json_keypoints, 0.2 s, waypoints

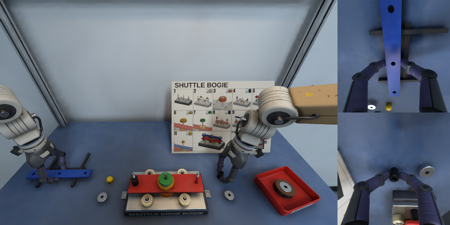R 408 -191 23, 0 21 -98, -100 -1 0, 17, tips 0 -16 147, 0 17 147. L 413 392 22, 0 -5 -100, 100 2 0, 26, tips 0 21 146, 0 -22 147. Base. Camera 112 0 507, 81 -1 -59, -1 -100 0
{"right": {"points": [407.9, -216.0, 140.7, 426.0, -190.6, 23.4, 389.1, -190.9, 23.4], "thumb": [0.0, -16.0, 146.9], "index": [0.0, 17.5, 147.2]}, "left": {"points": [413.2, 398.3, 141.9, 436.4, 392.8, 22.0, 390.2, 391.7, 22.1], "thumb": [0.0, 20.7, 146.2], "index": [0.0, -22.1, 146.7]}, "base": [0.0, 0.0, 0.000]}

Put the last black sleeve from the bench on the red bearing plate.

{"right": {"points": [407.9, -215.9, 140.9, 418.1, -190.5, 23.5, 397.1, -190.7, 23.5], "thumb": [0.0, -8.5, 143.4], "index": [0.0, 5.5, 142.7]}, "left": {"points": [413.5, 398.3, 142.4, 428.2, 392.6, 22.5, 399.0, 391.9, 22.5], "thumb": [0.0, 1.7, 138.2], "index": [0.0, 3.3, 135.7]}, "base": [0.2, 0.0, 0.000]}
